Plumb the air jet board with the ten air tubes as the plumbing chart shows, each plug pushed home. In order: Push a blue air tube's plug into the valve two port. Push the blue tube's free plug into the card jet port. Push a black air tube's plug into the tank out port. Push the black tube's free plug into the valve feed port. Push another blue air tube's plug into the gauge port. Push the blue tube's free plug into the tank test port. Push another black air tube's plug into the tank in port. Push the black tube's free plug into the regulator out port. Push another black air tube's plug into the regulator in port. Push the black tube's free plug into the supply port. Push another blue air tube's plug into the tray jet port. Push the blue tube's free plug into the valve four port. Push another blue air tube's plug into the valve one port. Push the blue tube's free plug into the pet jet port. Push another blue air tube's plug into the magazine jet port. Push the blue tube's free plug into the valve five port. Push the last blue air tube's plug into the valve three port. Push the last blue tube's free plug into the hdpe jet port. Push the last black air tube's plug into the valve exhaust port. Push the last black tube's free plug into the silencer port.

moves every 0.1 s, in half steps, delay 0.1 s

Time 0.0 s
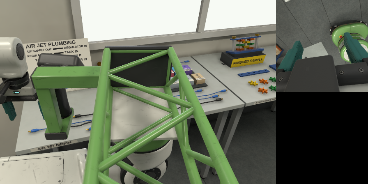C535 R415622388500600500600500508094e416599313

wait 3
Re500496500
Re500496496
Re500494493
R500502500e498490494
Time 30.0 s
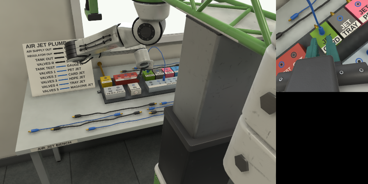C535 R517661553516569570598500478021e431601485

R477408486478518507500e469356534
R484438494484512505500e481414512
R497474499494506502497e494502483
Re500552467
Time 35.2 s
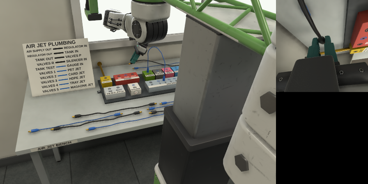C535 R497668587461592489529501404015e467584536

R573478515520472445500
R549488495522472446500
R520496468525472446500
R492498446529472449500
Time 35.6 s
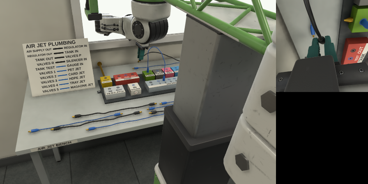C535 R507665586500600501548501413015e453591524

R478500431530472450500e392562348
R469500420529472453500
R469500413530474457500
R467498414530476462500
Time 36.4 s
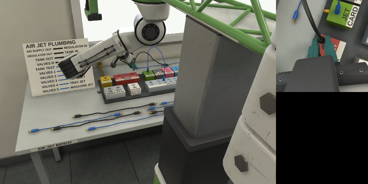C535 R496667557542578547575500433015e433615456

hold
hold
hold
hold
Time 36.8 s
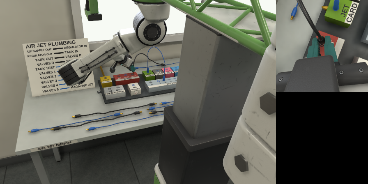C535 R495668555542577548575500434015e434616453

R500500500
hold
hold
hold
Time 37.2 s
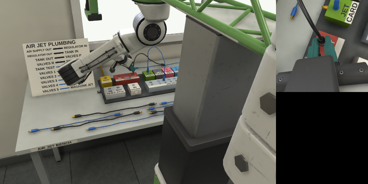C535 R495668555542577548575500434015e434616453

hold
hold
hold
hold
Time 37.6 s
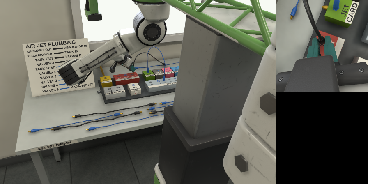C535 R495668555542577548575500434015e434616453

hold
R496500500
R492502503
R492506503
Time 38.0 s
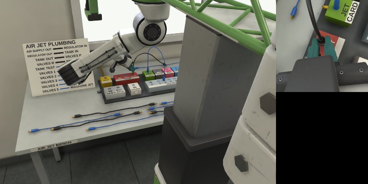C535 R494669556542577548575500434015e434616453

R498510501
R500514500
R500514500
R500512500
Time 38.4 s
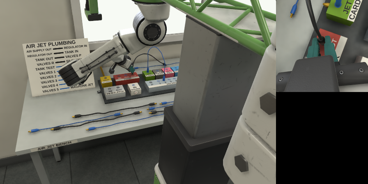C535 R494671556543576548575500434015e435617453

R499512498
R499514498
R499514498
R497516499
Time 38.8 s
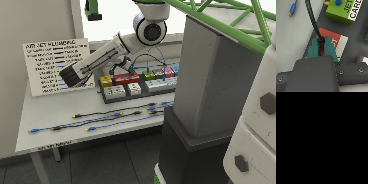C535 R494673556543576549575500434015e435618452

R497518499
R497518499
R497518499
R497522499
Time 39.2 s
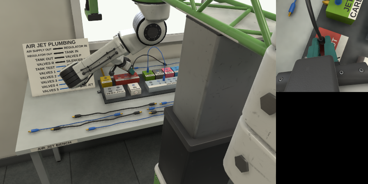C535 R494674556544575549575500434015e436619451

R496524500
R496524500
R498500501498500501500
hold
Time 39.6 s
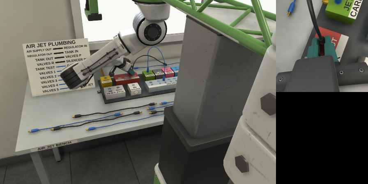C535 R494675556544575549575500434015e436620451

hold
hold
hold
hold
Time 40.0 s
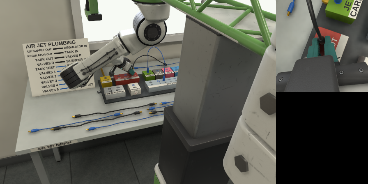C535 R494675556544576549575499434015e436619452

R496498500499498503500
hold
hold
R500500500500500500500
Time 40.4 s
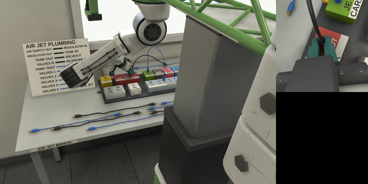C535 R494674556543576548575500434015e436619452

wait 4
R500500500500500500514
R500500500500500500508
hold
hold
R493492493
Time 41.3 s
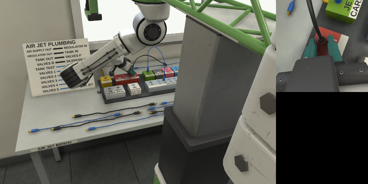C535 R494675556543576548575499434027e436619452

R476478477499498503500
R463460464498496501500
R460442459496492500500
R469426465494484502500
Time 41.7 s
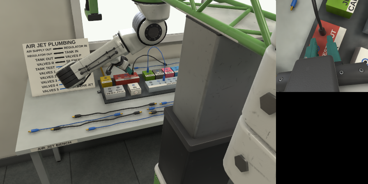C535 R487667549541577549577499436023e433613444

R486412478491476501500
R491418482491472501500
R481446477491472501500
R474474474493478500500
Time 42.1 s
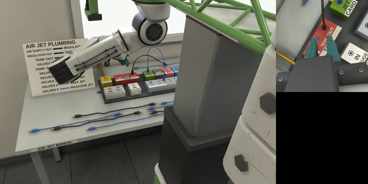C535 R484651544531580551588497452023e430606440

R486490485496488498500
hold
hold
R500500500
hold
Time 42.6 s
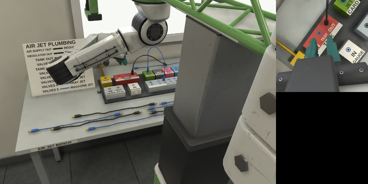C535 R482650542529581551590495457023e430605437

B499497501
B496492504
B494486508
B492479511
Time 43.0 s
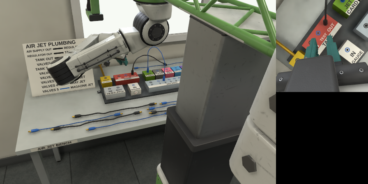C535 R483650541528581551591495458023e433605436

B489473514
B486468517
B484463520
B483459522
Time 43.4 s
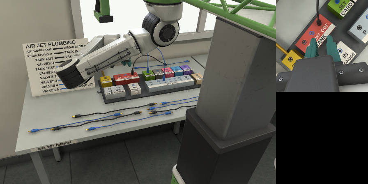C535 R490650537526581553593495463023e445605429

B482455524
B480451526
B479448527
B478447527
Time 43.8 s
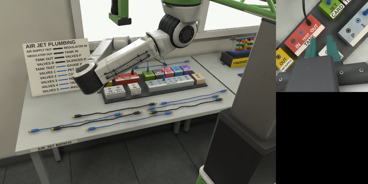C535 R501650532521581555595495470023e465605421

B478446528
B478446529
B479447528
B479449527
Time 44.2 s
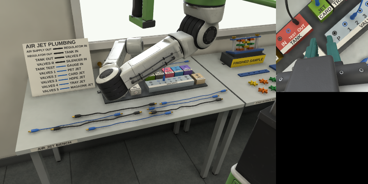C535 R513650528517581556598495478023e487605414

B480451526
B481453524
B483457522
B484462520
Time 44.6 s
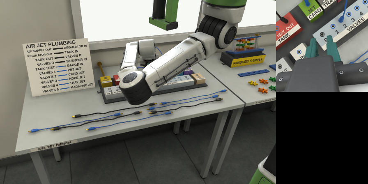C535 R525650525512581557599495486023e506605409

B486467518
B489472515
B491478511
B493485508
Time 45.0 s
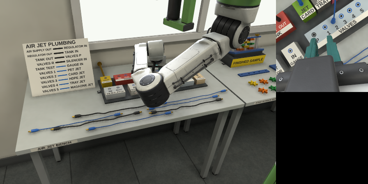C535 R531650523510581558599495490023e519605407

B496491505
hold
hold
hold
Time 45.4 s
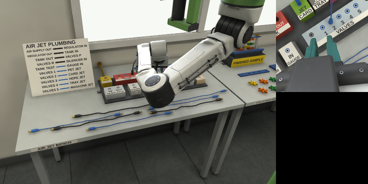C535 R532650523509581558599495491023e521605406

R503470517499496498500
R505440535497492499500
R512420549494488499500
R516410559495486496500
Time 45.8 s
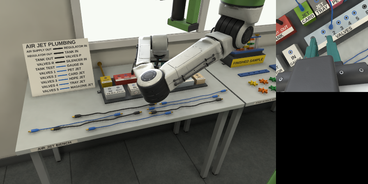C535 R534640529507582557600494496023e514601415

R517406568495484496500e439446605
R516408570495482496504e444434613
R519414578493478497500
R522422583491472494500
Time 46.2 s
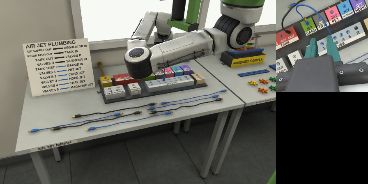C535 R537621544502584554599491510023e502588438

R523438589492464491500
R524456594490458488500
R524476598489452486500e509458641
R524492601489446483500e521470634
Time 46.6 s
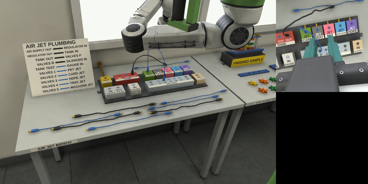C535 R542611564495589546591485539027e500577469

R523518592492442479500e528490615
R522542583493442478500
R517558572496442479504
R513568562498444478500
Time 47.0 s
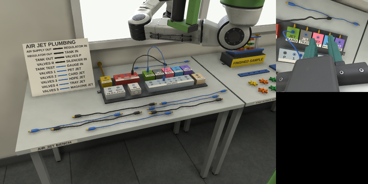C535 R546618582491592538563476573027e507579491

R512580556501444476500
R512588552504444476500e534560535
R513596544506444480500e532562525
R512602537509444480500e533570515
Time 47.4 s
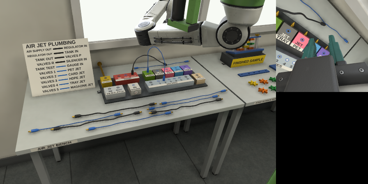C535 R548636593491593535524468591031e514591500

R510610534512446481500e535580506
R510612534514446481500e537580503
R518614536515448483500e544578505
R522610538516452485500e550572508
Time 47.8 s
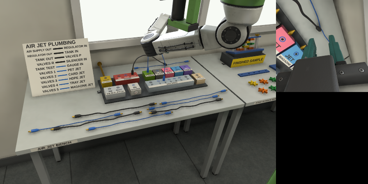C535 R551659601489591539483459590031e522607502

R520596532514462491500e547558511
R514574522508476495500e536542508
R507542512505488497500e520524502
hold
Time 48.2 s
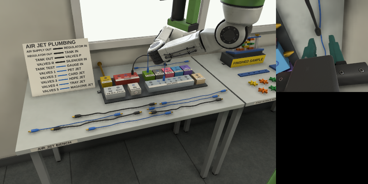C535 R554675606486589543464455582031e530616504

hold
hold
R497506499498504489497
R494514502494506480500
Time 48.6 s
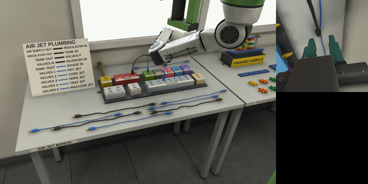C535 R554675606488590543463456582031e530616504

R492522503489506471507
R496526505489506467500
R497530507491506475500
R499530506496504486500
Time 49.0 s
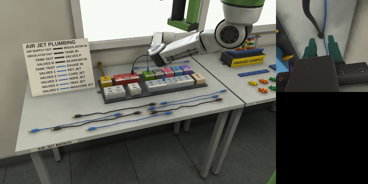C535 R553681607508593536459470586028e533618504

R500520504
R498508501499500498472
R500500500500500500500
hold
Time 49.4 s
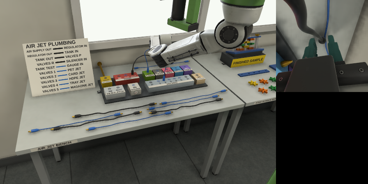C535 R552683607511593535459472587028e534619505

hold
hold
hold
hold
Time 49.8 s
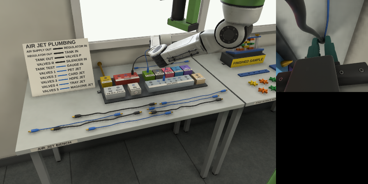C535 R553683607511593535459472587015e534619505

hold
R499496498
R487472491498504504500
R472442482494512506500e467466497
R460420471490520511500e456450495
R453412463486526516500e454444491
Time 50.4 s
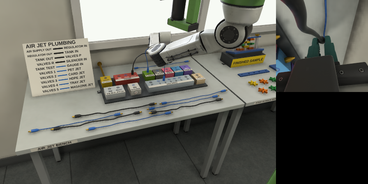C535 R549676605510594533465473590015e528614504

R449408457487528520500e453442489
R447406453487530520500e454438487
R446408452490530521500e455438481
R444414448491532523500e456440476
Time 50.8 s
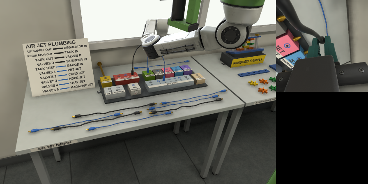C535 R538656596502597523488477597015e519601500

R440420443492532524500e456442468
R440424439492534524500e457444458
R433432436494536525500e457448447
R427442433495536527500e458452437
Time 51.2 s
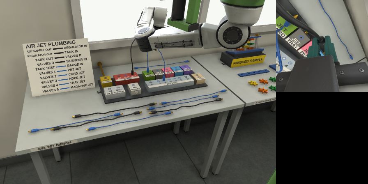C535 R526640584490598519515482597015e509590491

R421456432498536527500e460464421
R422466429500536526500e465472415
R421482424502534525500e469482399
R427494418504534526500e475492386
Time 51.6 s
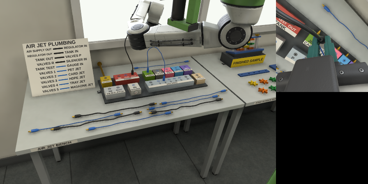C535 R510632569477595523543489590015e502584473

R443496413507538526500e482496370
R466496408510540527500e493500365
R510504415511538524500e503508377
R549520429510534520500e512522400
